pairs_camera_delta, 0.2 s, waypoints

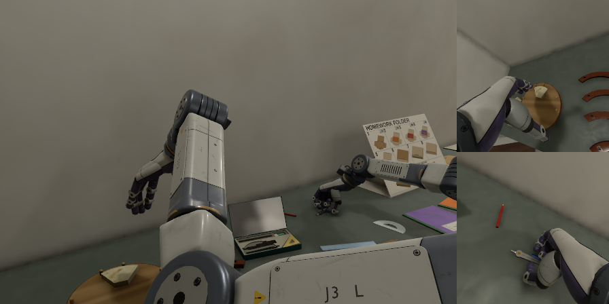R 345 217 1214, -21 97 7, -59 -19 79, 15, tips 17 26 107, 17 68 108, 6 44 74, -10 40 66, -22 39 59. L -120 115 667, 4 96 26, 87 9 -48, 96, tips 15 12 123, 21 -106 124, 4 -106 125, -13 -107 122, -28 -104 102. Base. Camera 1296, -4 -96 -26

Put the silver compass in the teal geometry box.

R: position x=+0 y=+1 z=+0 grip=-7 thumb thumb_x=+0 thumb_y=+5 thumb_z=+0 index index_x=+0 index_y=-5 index_z=+0 middle middle_x=+0 middle_y=+0 middle_z=+0 ring ring_x=+0 ring_y=+0 ring_z=+0 little little_x=+0 little_y=+0 little_z=+0 | L: position x=+0 y=+0 z=+0 | base forward=+0 left=+0 turn_left=+0.0
